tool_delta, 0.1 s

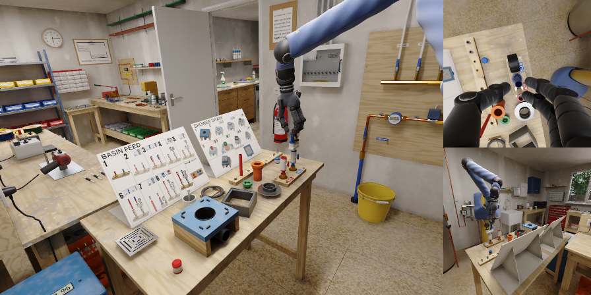R 298 323 1042, 14 99 4, 54 -4 -84, 24, tips 0 -24 176, 15 24 178, -15 20 177. Base. Camera 560, -2 35 94, 100 7 0

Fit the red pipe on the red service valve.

R494495478500500498502t500500500i500500500m500503501 B500500500
